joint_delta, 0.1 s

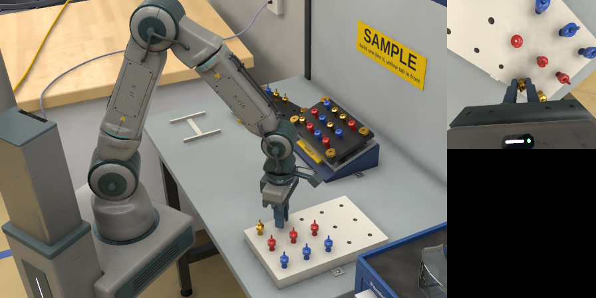R joints 50 17 -13 127 7 36 10, 244 -338 854, 0 0 -100, -98 -20 0, 17. Torso joints 434. Base. Camera -667 -939 1782, 64 53 -55, 60 -80 -7

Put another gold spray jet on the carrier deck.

R493478494493490528510483 B500500500
